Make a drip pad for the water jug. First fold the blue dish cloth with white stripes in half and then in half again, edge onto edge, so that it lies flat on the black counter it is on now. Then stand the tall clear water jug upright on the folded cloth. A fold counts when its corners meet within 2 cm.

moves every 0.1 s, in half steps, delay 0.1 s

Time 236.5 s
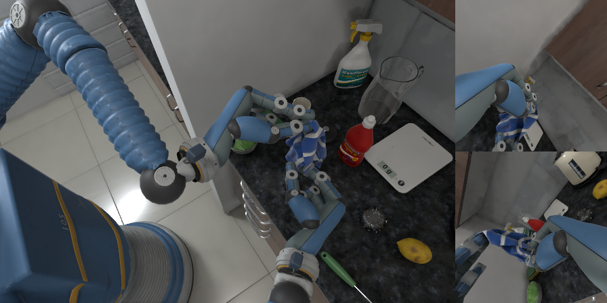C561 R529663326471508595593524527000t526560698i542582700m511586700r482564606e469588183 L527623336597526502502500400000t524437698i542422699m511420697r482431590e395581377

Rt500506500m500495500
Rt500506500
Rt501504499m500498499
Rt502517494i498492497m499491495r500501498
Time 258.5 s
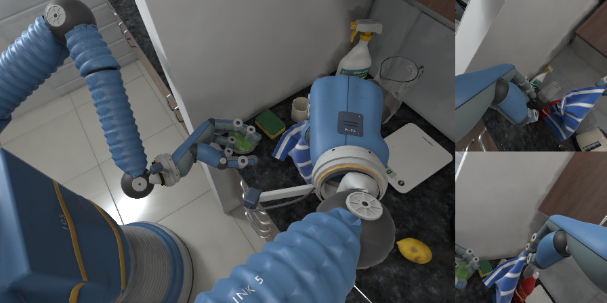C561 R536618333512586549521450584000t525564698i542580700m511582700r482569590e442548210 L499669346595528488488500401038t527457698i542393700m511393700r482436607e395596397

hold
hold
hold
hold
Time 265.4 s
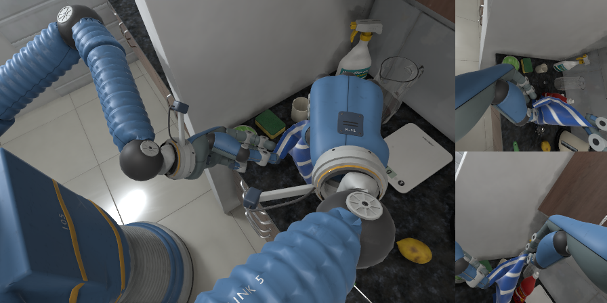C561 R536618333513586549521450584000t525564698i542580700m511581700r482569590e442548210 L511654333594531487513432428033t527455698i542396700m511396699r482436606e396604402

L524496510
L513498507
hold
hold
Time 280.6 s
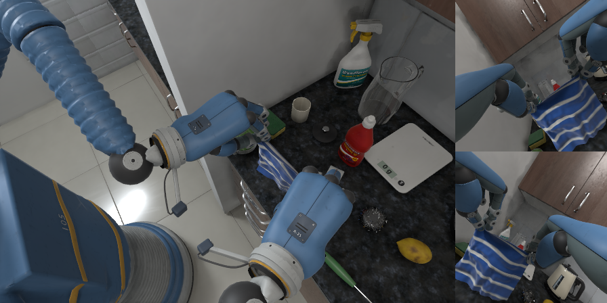C561 R536646306540578547551438560000t526564698i542580700m511581700r482569590e455605151 L505646343551579534434561457000t525437699i541420700m511418700r482431590e380564380

hold
hold
hold
hold
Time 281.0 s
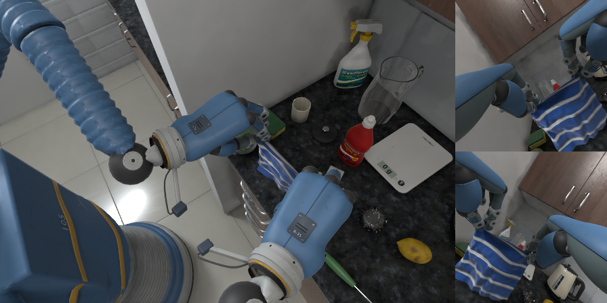C561 R536646306540578547551438560000t526564698i542580700m511581700r482569590e455605151 L505646343551579534434561457000t525437699i541420700m511418700r482431590e380564380

hold
hold
hold
hold
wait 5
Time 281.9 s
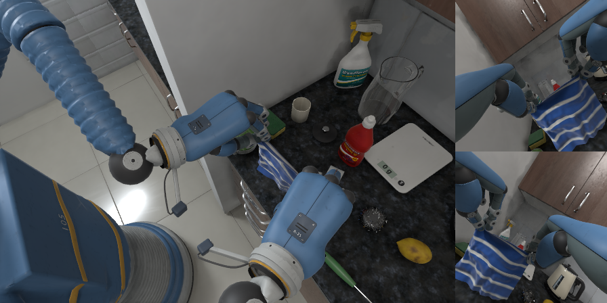C561 R536646306540578547551438560000t525564698i542580700m511581700r482569590e455605151 L505646343551579534434561457000t525437699i541420700m511418700r482431590e380564380

hold
hold
hold
hold
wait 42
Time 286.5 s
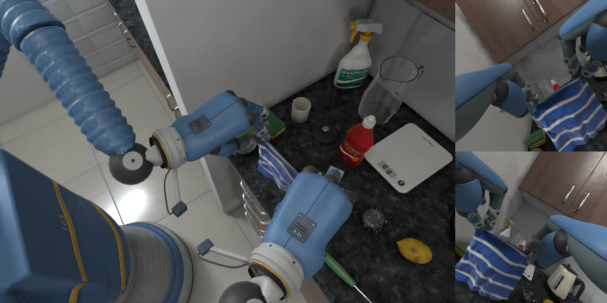C561 R536646306540578547551438560000t525564698i542580700m511581699r482569590e455605151 L505646343551579534434561457000t525437699i541420700m511418700r482431590e380564380

hold
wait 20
R494496499 L494498500
R484500492 L484502492
R470506480 L470506480
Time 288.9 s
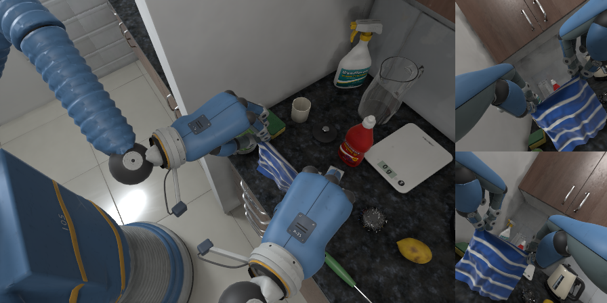C561 R535646306540578547551438560000t526564698i542580700m511581699r482569590e455605151 L505646343551579534434561457000t525437699i541420700m511418700r482431590e380564380

R459512473e487542470 L462512472
R458516471e488554466 L458518469
R472526481e497548479 L472528481
R487536495e507534496 L489538493500500500500
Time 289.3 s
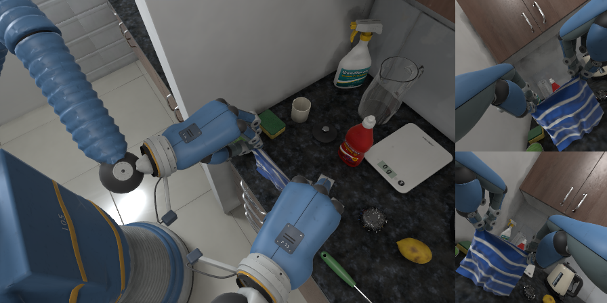C561 R530648301541578548551437559000t526563698i542580700m511581699r482569590e453610146 L500648339552579533434561457000t525437699i541420700m511418700r482431590e380563378

R506542510 L508544508
R517542521 L522544520
R530538528 L534540529
R539538534 L540538537
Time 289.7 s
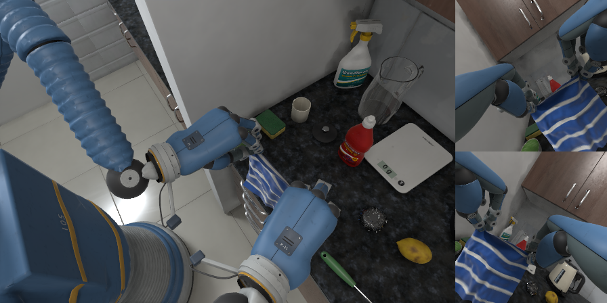C561 R531655303540578547551438560000t526563698i542580700m511581699r482569590e455615146 L501655340552579534434561457000t525437699i541420700m511418700r482431590e383566377

R546538538 L545540542e531546518
R551536544 L549536543e532548518
R551534544e550512556 L550538546
R551532544e550528554 L553534544
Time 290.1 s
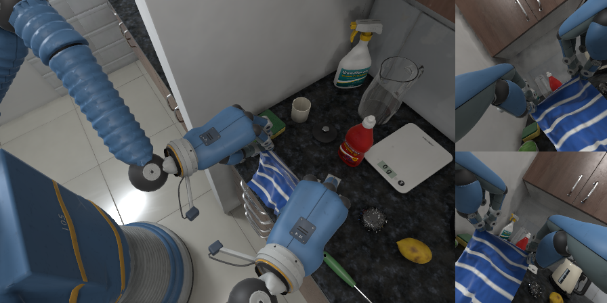C561 R539662309540579547551439560000t526563698i542580700m511581699r482569590e461613153 L509662346551579534434561457000t525437699i541420700m511418700r482431590e387571379

R553530544500500498500e551544552 L552534546
R555530545e551554552 L553532544
R554530547e549558551 L554530547
R555530545e546556553 L554530547
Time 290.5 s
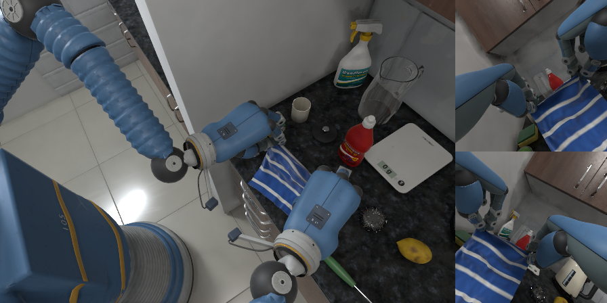C561 R548668316539580546551439561000t526564698i542580700m511581699r482569590e468616161 L518668353550579534433561457000t525437699i541420700m511418700r482431590e391577381

R553530544e544558554 L552530546
R553528544e542554556 L552530546
R552528546e538558553 L552530546
R550530546e537558557 L549530543
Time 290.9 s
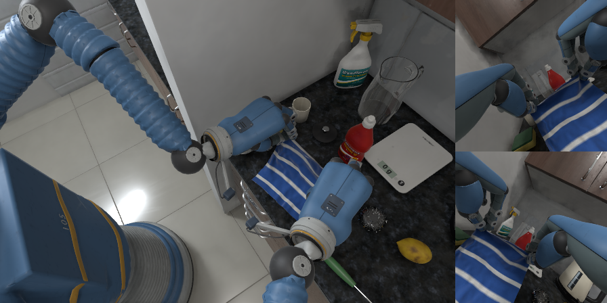C561 R557673323539580546551439561000t526564698i542580700m511581700r482569590e475623169 L527673360550580534433561457000t525437699i541420700m511418700r482431590e394583383

R539534534e529562542 L537536534
R521540522e520568528 L520540519
R505542505e510574511 L503544505e519536497
R493540496e504574501 L492542498e522540495
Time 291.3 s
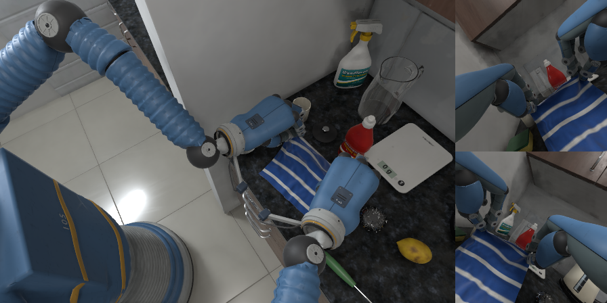C561 R563680329539579546551439561000t526564698i542580700m511581700r482569590e479630176 L533680366551580533433561457000t525437699i541420700m511418700r482431590e397589385

R491528494 L491530496
hold
hold
hold
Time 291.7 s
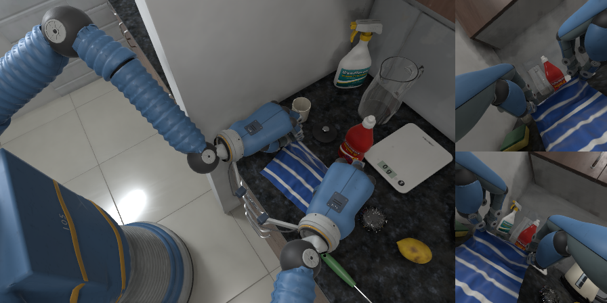C561 R563685328540579547551438560000t526564698i542580700m511581700r482569590e479638175 L533685365552579533434562457000t525437699i541420700m511418700r482431590e399593384

hold
hold
hold
hold
L496496501
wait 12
R494498499 L494498499
R485504486e496520493 L485504484e508512494
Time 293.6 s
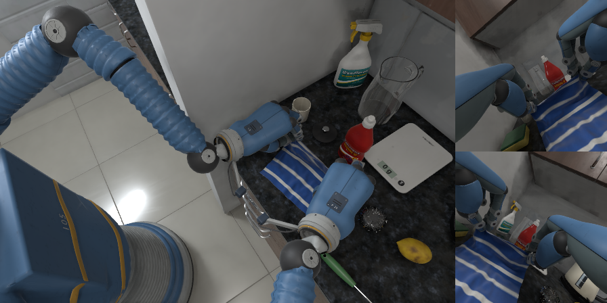C561 R562685328540579547551438560000t526563698i542580700m511581700r482569590e479639175 L532685365551579533434561457000t525437699i541420700m511418700r482431590e399593384

R472512472e487532476 L473512468e512512484
R465520460 L461520457
R462526455500500500500 L456526452500500502500
R461530457497500503500 L455528456499500504500
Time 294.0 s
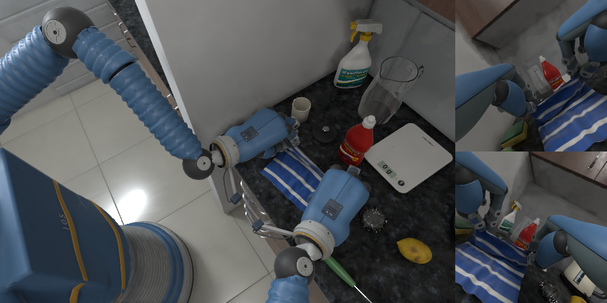C561 R559687324541578547551438560000t526563698i542580700m511581699r482569590e477642171 L529687361552579533434561457000t525437699i541420700m511418700r482431590e400593383

R460534461495500505500 L455532458497500505500
R460534463494500507500 L456532460496500507500
R459534465492498506500 L456532460496500509500
R463530468494498507500 L461530466496500509500
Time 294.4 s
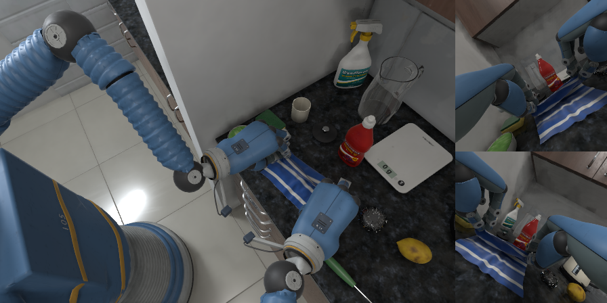C561 R553693317539580545552440561000t526563698i542580700m511581699r482569590e473644164 L522692354550580532432559456000t525437699i541420700m511418700r482431590e401593381

R466524473494498507500 L464528470
R471522476495500505500 L468526473496500507500
R472522481493500504500 L469526474496500507500
R470522480493500504500 L469524476496500507500
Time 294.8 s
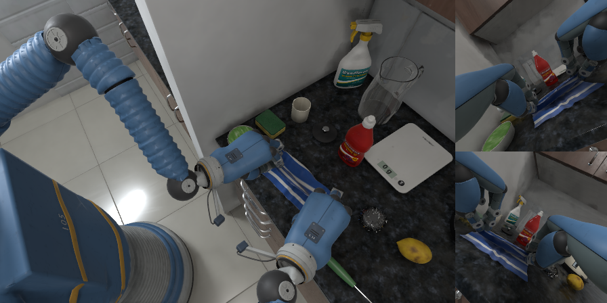C561 R548697312537582543553443563000t526563698i542580700m511581700r482569590e470644160 L516697348547583530430556455000t525437699i541420700m511418700r482431590e402594379

R472520481 L470522478497500505500e509520496
R477514484497500503500 L479514484
hold
L495500497500500502500
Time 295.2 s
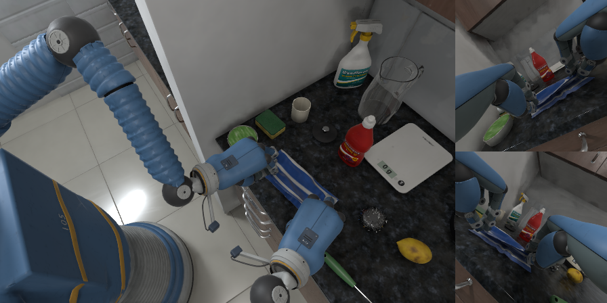C561 R544701309536584541554446564000t526564698i542580700m511581699r482569590e468644158 L512701345545585529429553454000t525437698i541420700m511418700r482431590e402595379

hold
hold
hold
hold
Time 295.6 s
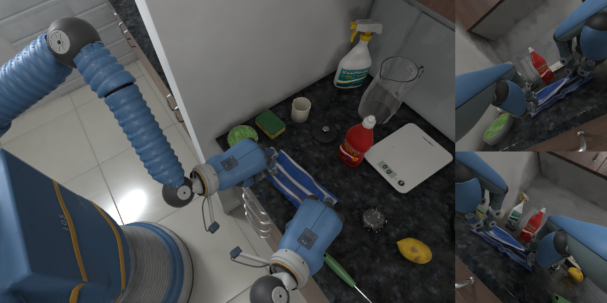C561 R544701309535584541555446564000t526563698i542580700m511581699r482569590e468644157 L512701345544585529429553454000t525437698i541420700m511418700r482431590e403596379

R498496501
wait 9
Rt504535486m498484492 Lt505465486
Rt503522491i497494496m499494495r500499504 Lt504478491i499505497m499507495r500501504
Rt501499497i500512500m500511499r500498508 L496496501t502501497i501488501m500489498r500502508
Rt501482500i501520501m499524501r500496515 Lt501518500i501477501m499482500r500504515
Rt500478501i500523500m500522501r500497513 Lt501522501i500477500m499478501r500504511
